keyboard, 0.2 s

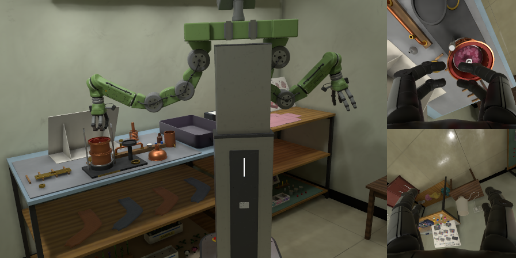R 787 385 1793, 34 94 3, -8 0 100, 126, tips 18 -74 147, 18 74 147, -18 74 147, -18 -74 147. L -506 467 1754, -1 100 3, -7 3 -100, 21, tips 18 18 130, 18 -18 131, -18 -18 131, -18 18 131. Base. Camera 1454, -1 26 96, 100 4 0

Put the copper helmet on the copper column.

L> d10 r27 s2 j4 z21 thumb 0 11 2 index 0 -11 0 middle 0 -10 0 ring 0 10 0
